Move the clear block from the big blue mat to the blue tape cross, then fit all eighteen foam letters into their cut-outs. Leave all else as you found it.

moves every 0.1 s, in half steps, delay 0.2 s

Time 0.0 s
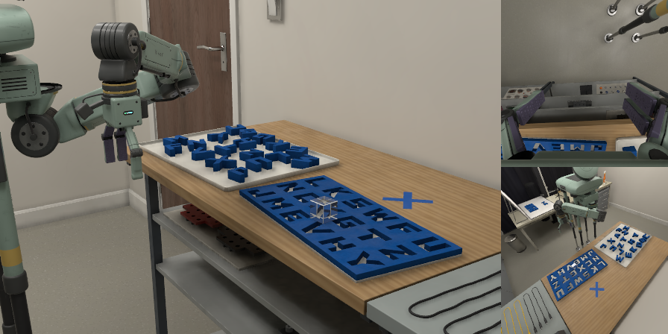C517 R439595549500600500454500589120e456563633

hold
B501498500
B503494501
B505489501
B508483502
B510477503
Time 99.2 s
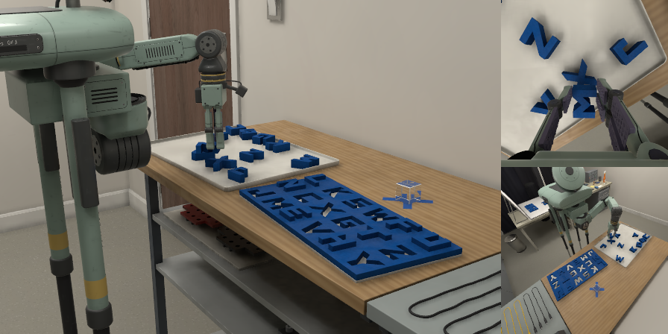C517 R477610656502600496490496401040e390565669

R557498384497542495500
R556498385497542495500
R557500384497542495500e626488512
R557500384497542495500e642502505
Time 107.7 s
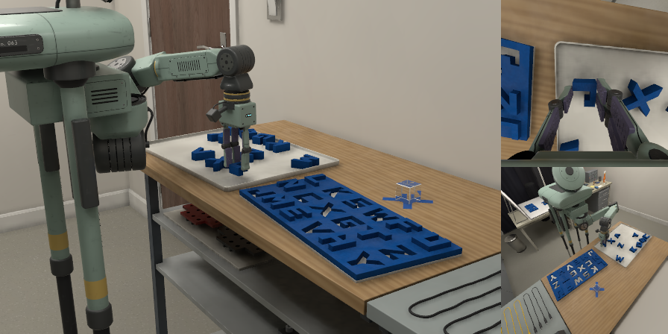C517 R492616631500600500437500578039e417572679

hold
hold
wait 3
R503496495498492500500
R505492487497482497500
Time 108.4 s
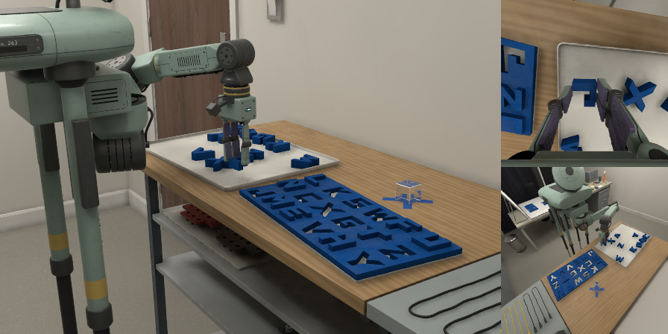C517 R492613632500600500437500578040e417571679

R510490475497470497500
R512490464496460499500
R517492453496450501500e520446482
R521494443494440501500e534458487
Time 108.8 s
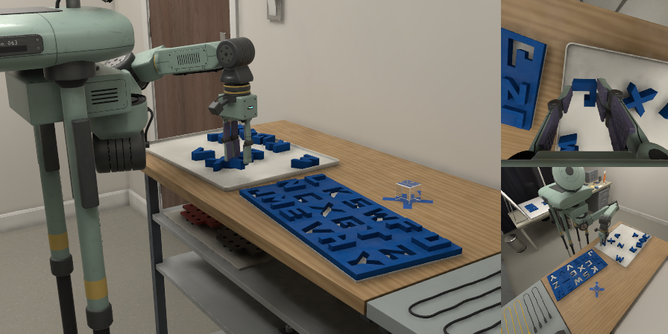C517 R493612629501600498428502569040e418568678

R521496441494436501500e548480494
R524498440494436501500e557498500
R521500441494436501500e562506499
R522502439494436501500e567516503
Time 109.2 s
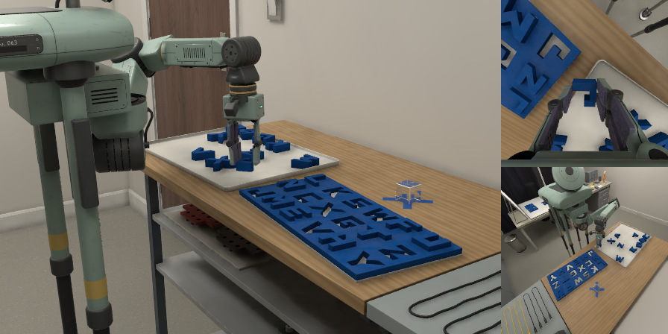C517 R497610617502600495406504533040e425560676

R522506439493436503500e570514499
R521510443493438503500e566514496
R516514454493446503500e547504492
R512516466494458501500e524496493
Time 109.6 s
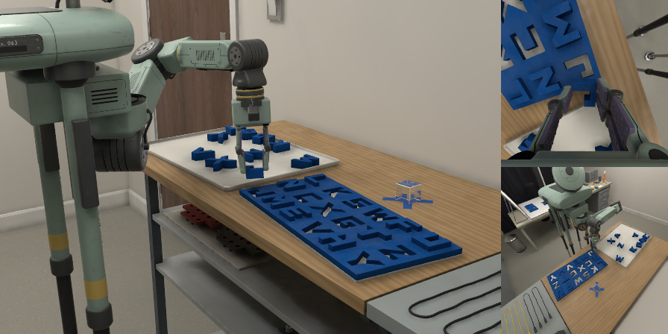C517 R502611604503600493401502487040e439562675

R508518481494476499500e505498497
R503518495494490499500
R500512500
hold
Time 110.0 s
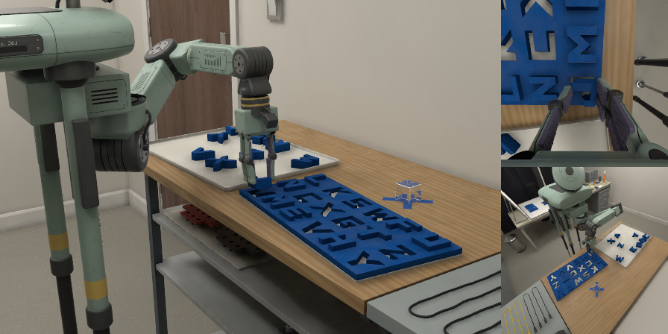C517 R505614597505599490410500457040e446562674

hold
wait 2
R498502502
R498506502
R500508500
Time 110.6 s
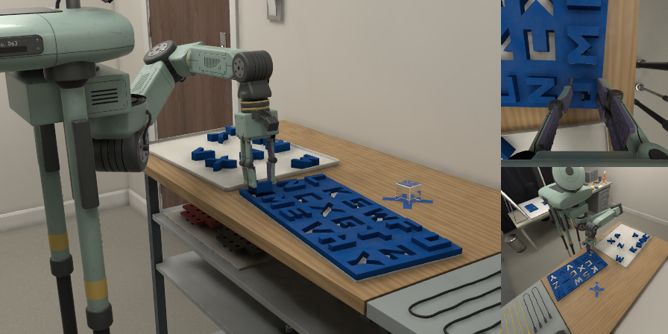C517 R505616597505599488410500456040e446563675

R500506500
R499502504
R496502507
R499504504506500501500e513498495
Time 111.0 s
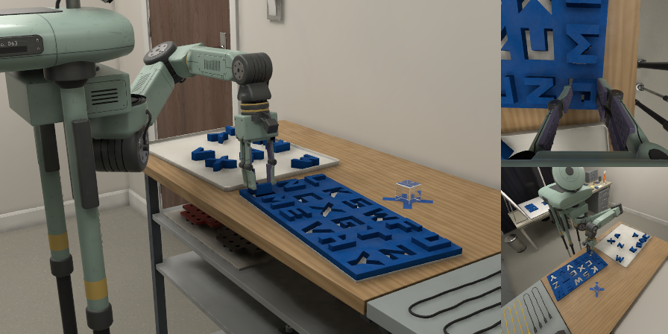C517 R504617597505599488410500456040e445563675

R500506498513500505500e535492489
R501506496517500508500e549488482
R501506496517500508500e547490482
R503508497
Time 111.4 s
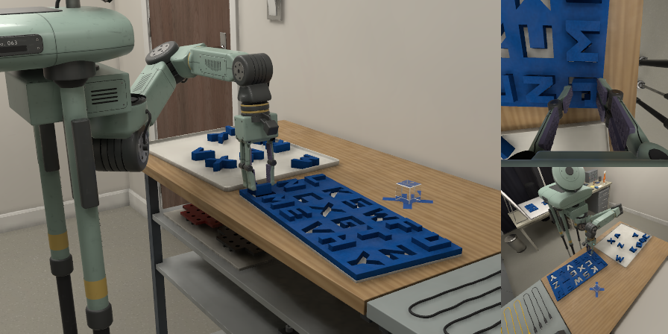C517 R504617597505599491410500456040e448563674

R503510497503500503500
R500510498
R500510498500500500519
R500508500
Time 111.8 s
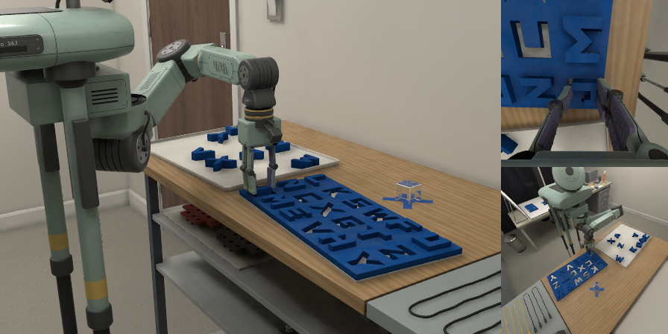C517 R505619597500600500410500456040e455562672

hold
hold
hold
hold
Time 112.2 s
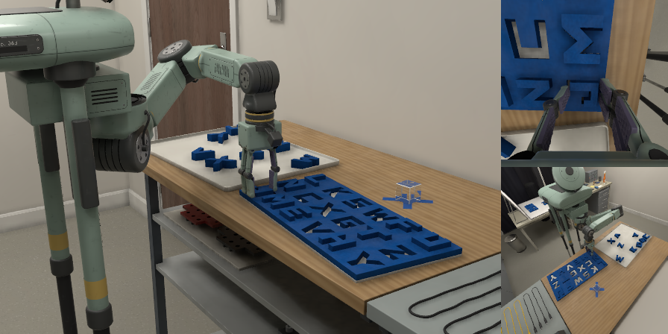C517 R505621596500600501410500456053e455562672

hold
hold
R500486500
R500474500
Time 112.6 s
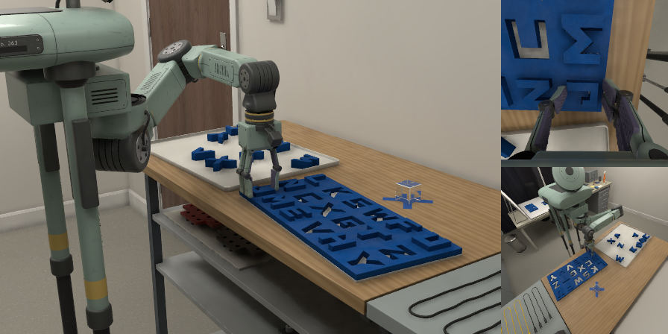C517 R505621596500600500410500456059e455562672

R499470506500498500500
R500472516500496500504
R498470538500494500500
R496472563500492500500
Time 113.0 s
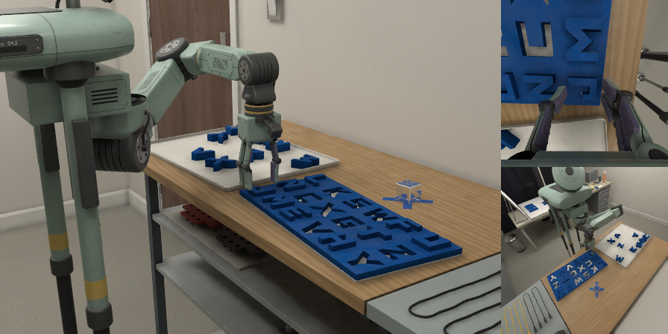C517 R505616597500600500410500455059e454561672

R495478587500490500500
R493488603500488500500
R494496611500488500500
R494500609502488500500
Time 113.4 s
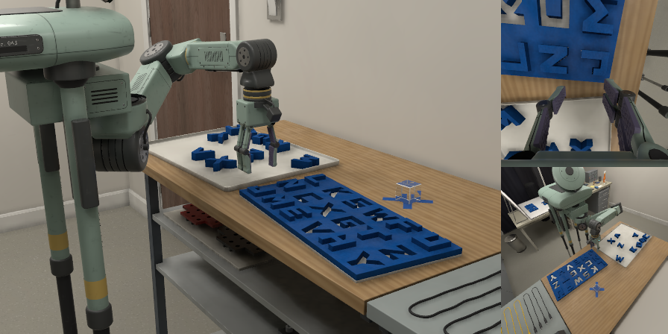C517 R504611612500600500413500450063e443563675

R494502611502488500500
R494500611502488500500e429494496
R493500613502488500500e434484492
R494500611502488500500
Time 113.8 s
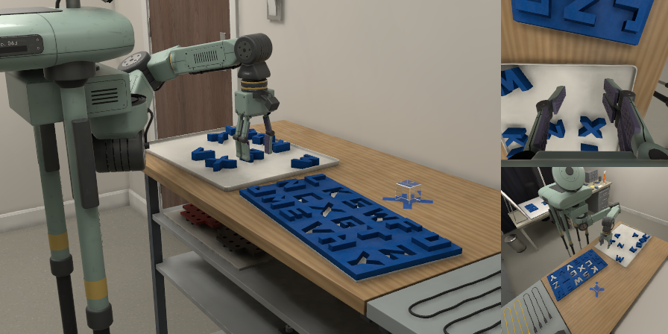C517 R502610636501600499418500442063e427570679

R494502609502488500500
R494504609502488500500
R494508591502490500500e473488492
R496512573502492500500e478476489
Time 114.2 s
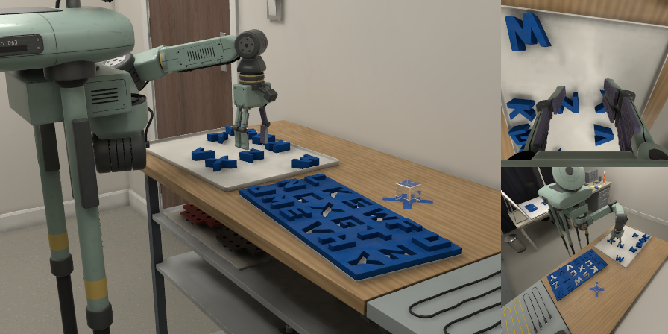C517 R501610657500600500423500436063e416570678

R498512547502494500500e487486493
R500512527502496498500
hold
R500502502
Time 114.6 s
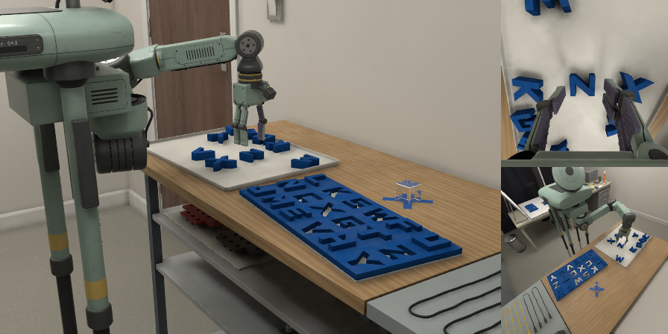C517 R500613673500600500427499431063e411568677

R500500500500500500500
hold
R500504498
R500522498
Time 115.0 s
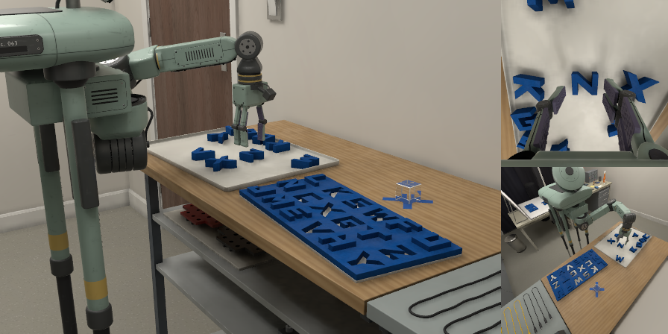C517 R500613674500600500428500431063e411568677

R500538500
R500538500
R500526500
R500514500
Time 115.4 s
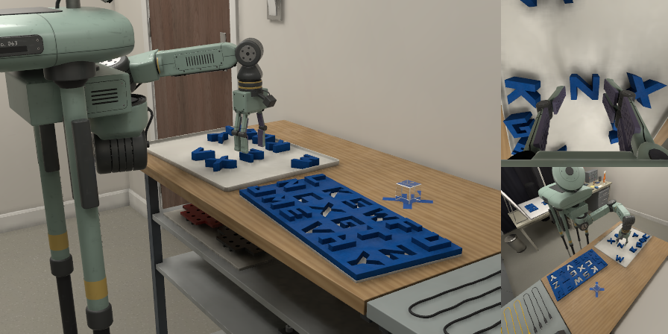C517 R500619674500600500428500431063e411570678

hold
hold
R500500500500500500475
hold
hold
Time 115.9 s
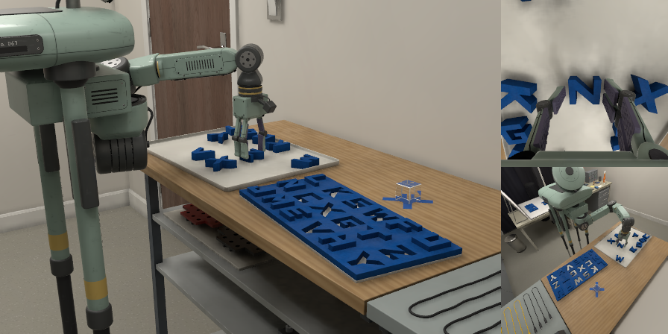C517 R500621674500600500428500431063e410572678

hold
hold
hold
R500500500
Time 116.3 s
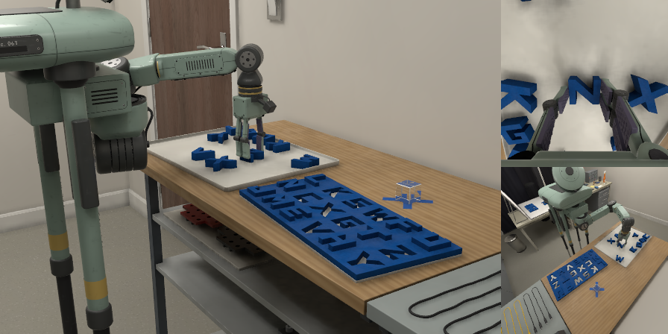C517 R500621674500600500428500431049e410572678

hold
hold
R500496500
R500490500
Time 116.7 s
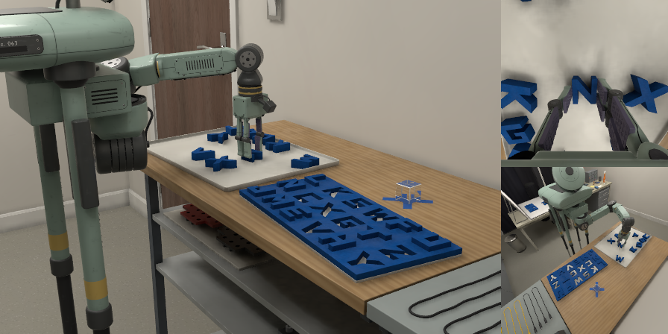C517 R500621674500600500428500431039e410572678

R500478500
R500470500
R500470500
R500474500
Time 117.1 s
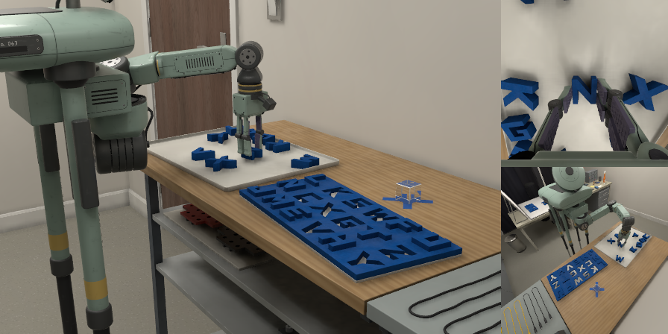C517 R500620674500600500428500431039e410571678

R500484500
hold
hold
hold
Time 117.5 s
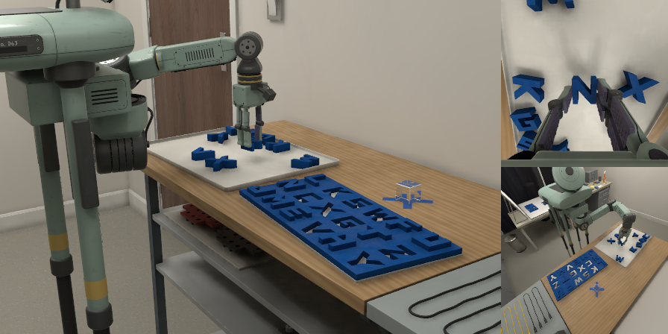C517 R500613674500600500428500431039e411568677

hold
R505494487
R512488472500502500500
R522486448500504500500
R531488427500504500500
R540492404500506500500
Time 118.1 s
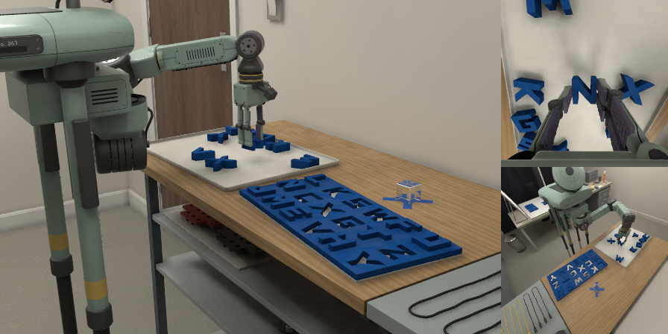C517 R501612671500600500427500431039e412567677

R545496389500506500500
R546500383498506500500
R546500383498508500500
R548500384498508500500e596498493
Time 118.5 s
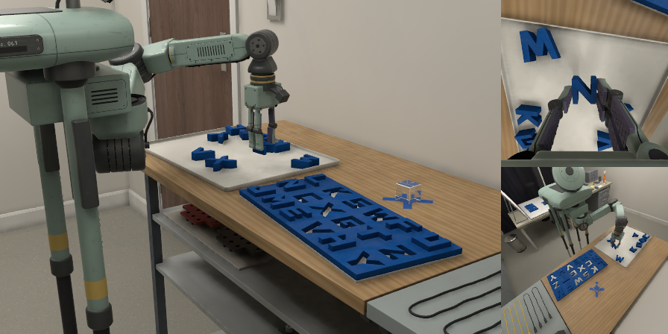C517 R509610652500600501425500434039e423563677

R548500384500506500500e607508489
R548502384500506500500
R547500381498508500500
R546500383498508500500e611510463
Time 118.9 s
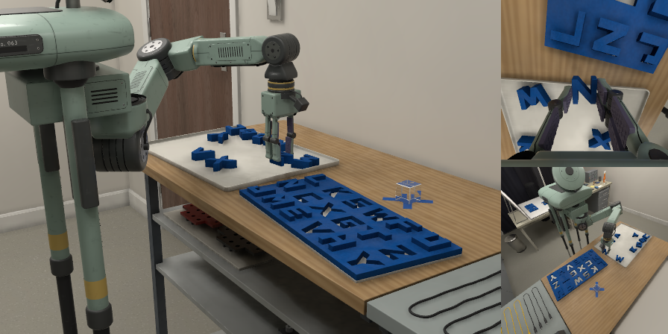C517 R519610626500600500421500438039e444561674

R548500384498506500500e614518456
R549500380498506500500
R549500382500508498500
R548500384500508498500
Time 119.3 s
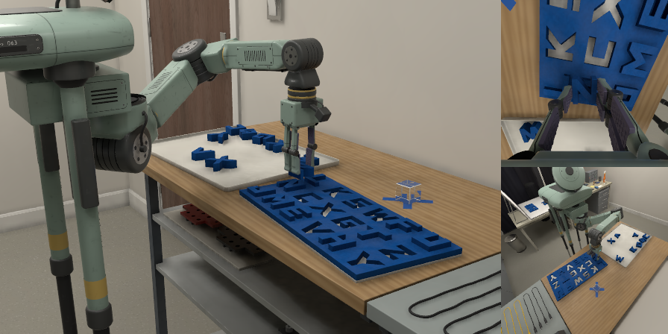C517 R529610601499600500418499443039e468561666

R548500386498506498500e593518422
R548498384498506498500e590528416
R548500384498508500500
R549500382498508498500
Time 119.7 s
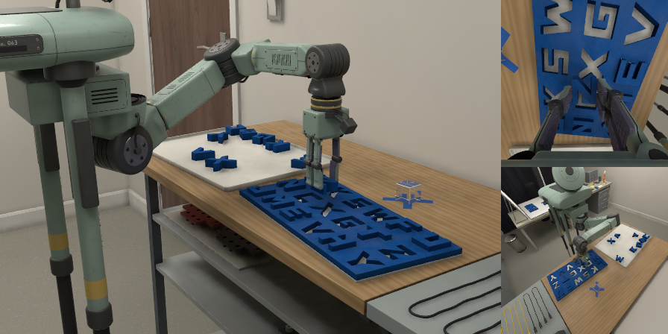C517 R539610579499600501416500446039e489561649

R548500384498508498500
R548500384500506498500
R550500384500506498500
R551502382498508498500
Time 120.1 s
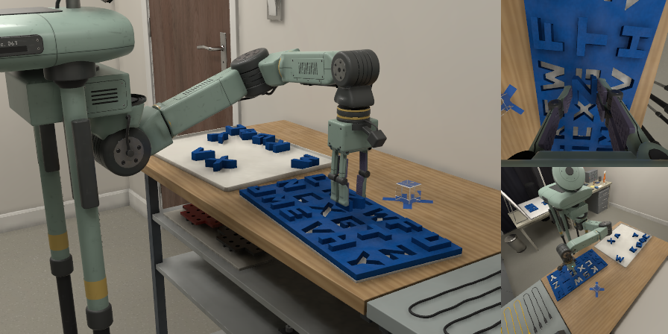C517 R550610550499600500412499452039e504563627

R548508388498508498500
R542516405498506498500
R532524431498504498500
R518526465
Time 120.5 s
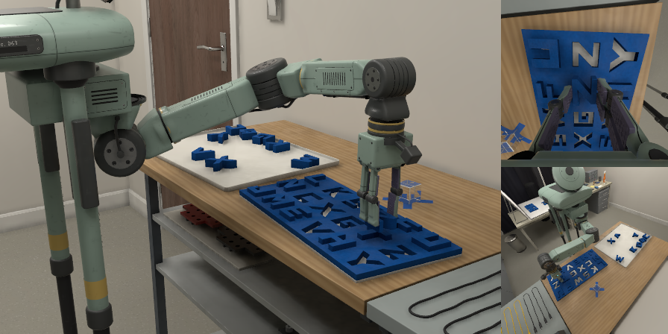C517 R559611528499600500410499456039e512565599

R509524488
R504514501
hold
hold
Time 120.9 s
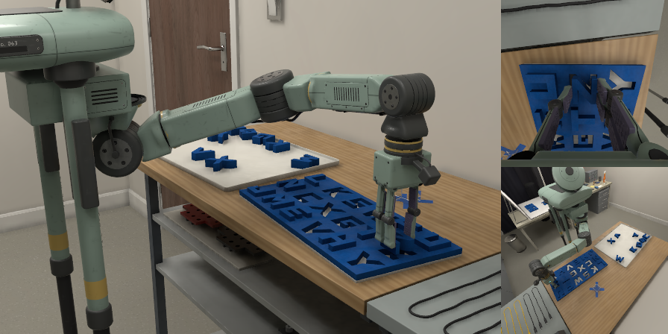C517 R564616515499600500409499458039e514569588

hold
hold
R502500502
R502500502
hold
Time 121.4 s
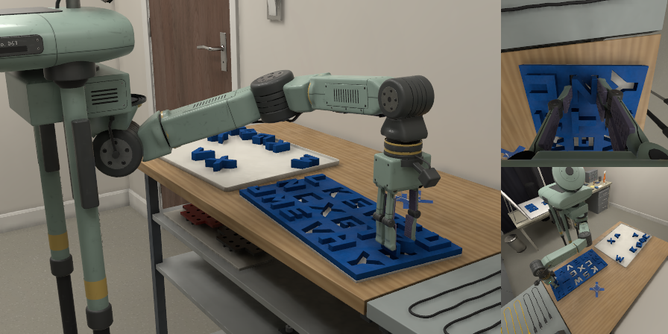C517 R564617515500600500409499458039e514569589

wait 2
R500502500
R500506500500502498500
hold
R500502502500500500511
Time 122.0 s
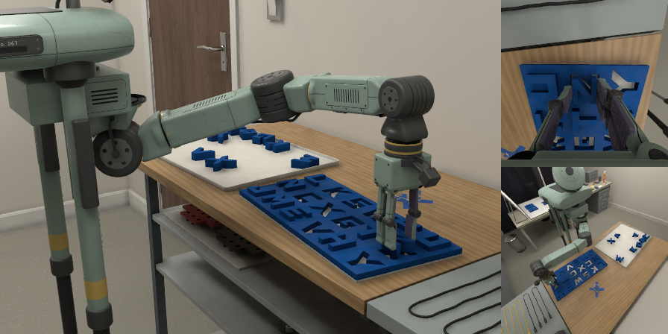C517 R564617515500600500409499458039e514569589

hold
hold
hold
hold
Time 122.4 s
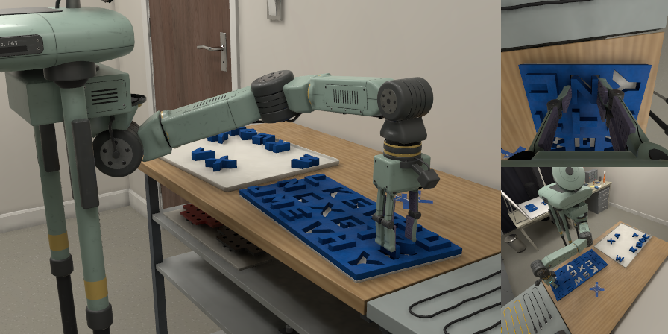C517 R564618516500600500409500458044e514569590

R500502498
hold
hold
R500500502
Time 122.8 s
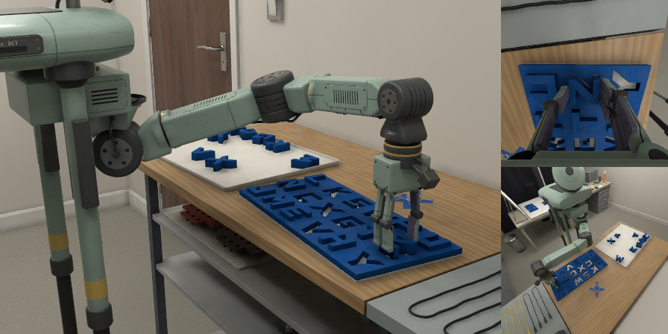C517 R564618515500600500409500458050e514569590

hold
R499500504
R498500500
R498500498
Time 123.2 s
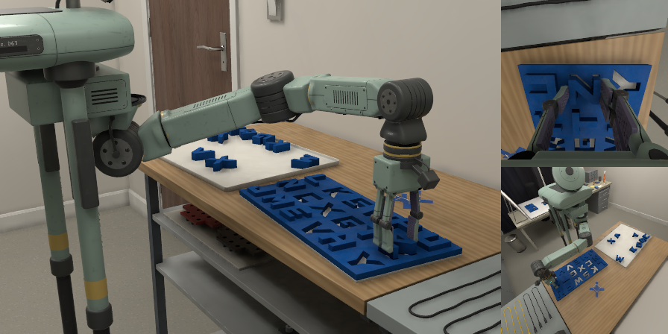C517 R564618516500600500409500458051e514569590

R499502494
R503502497
R504502501
R503502505
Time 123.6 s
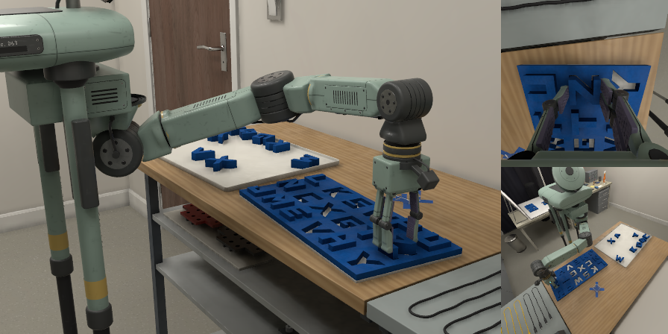C517 R564618515500600500409500458051e514569590

hold
R499502504
R498506500
R498510498
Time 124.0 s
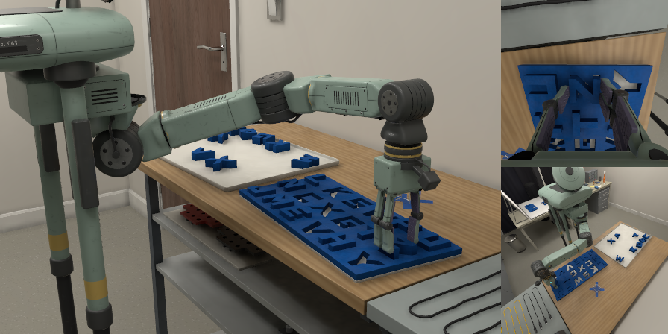C517 R564618516500600500409500458050e514569590

R498512498
R500510498500500500509
R500508500
R500504500
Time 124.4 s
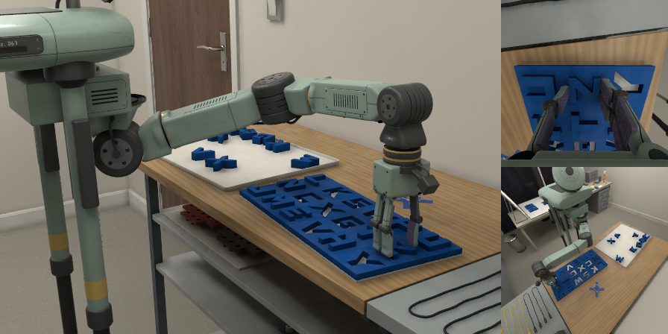C517 R564620516500600500409500458051e514570590

hold
hold
hold
hold
hold
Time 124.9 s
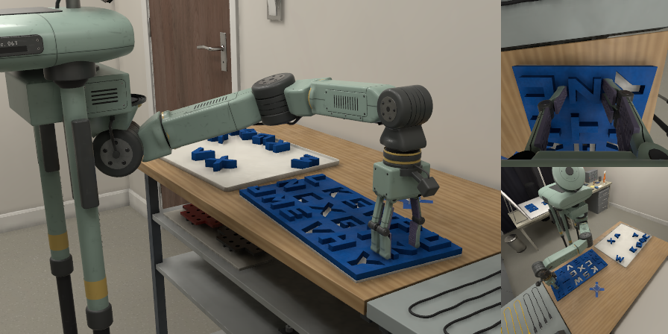C517 R564621515500600500409500458060e514570590

hold
R498500498
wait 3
R500488500
R500474502
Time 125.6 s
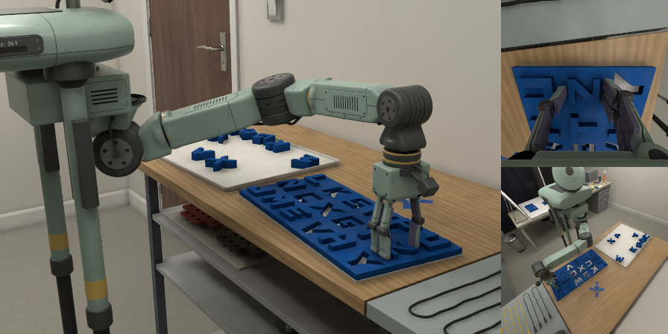C517 R564621515500600500409500458060e514570590

R498466508
R496468518500498500500
R488468543500496500500
R481470567500494500500
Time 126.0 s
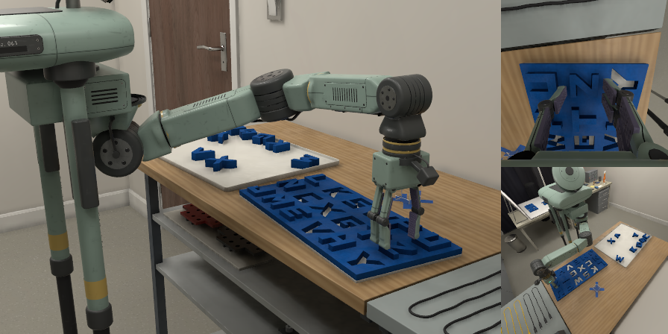C517 R564615516500600500409500458060e514568590

R474478597500492500500
R470490614502492500500
R467496622502492502500
R465498619500492502500
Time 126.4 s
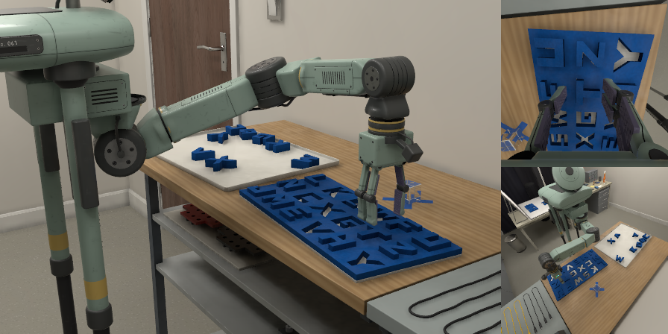C517 R559610532501600500411501454060e512564604

R467500620500490502500
R467500622500490502500
R467500620502492502500
R467502622502492502500
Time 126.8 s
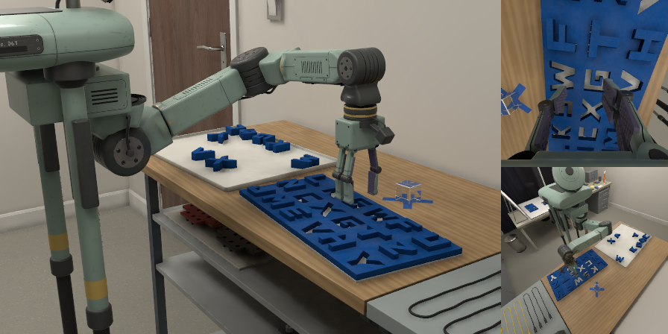C517 R552610558501600500415501448060e503562630

R467500622502492502500
R467500622500490502500
R467500620500490502500
R466502624502492502500e423518569
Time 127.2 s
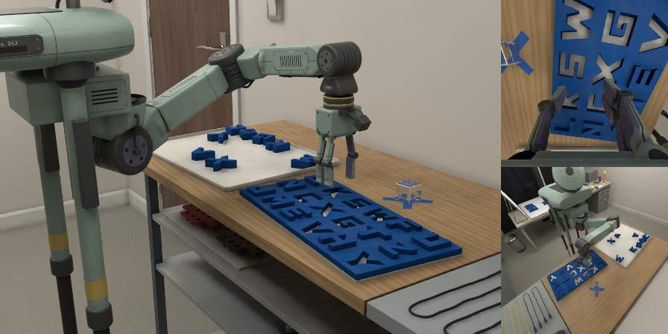C517 R545610584501600500418501443060e489562650

R466500624502492502500
R467500620500492502500
R467500622502490500500
R467502622502490500500
